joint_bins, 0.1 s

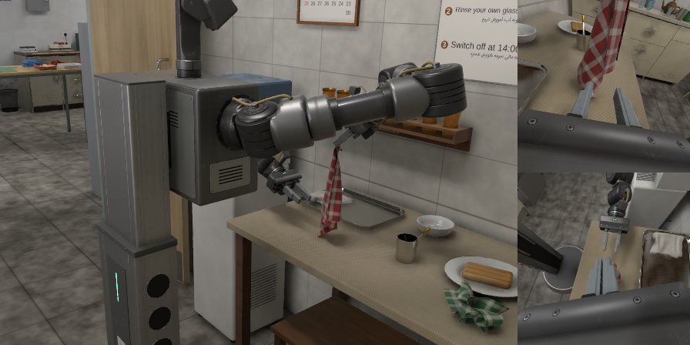R joints 112 47 -105 112 -41 38 62, 469 -135 325, -16 70 -70, 93 34 12, 1. L joints 57 36 -85 104 -22 12 53, 461 -8 113, -1 -94 -34, -100 1 0, 34. Torso joints 703. Base. Camera -636 -1086 689, 61 73 -31, 77 -64 2

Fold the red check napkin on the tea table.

128 128 128 128 128 128 128 0 128 128 128 128 128 128 128 79 128 128 128 128
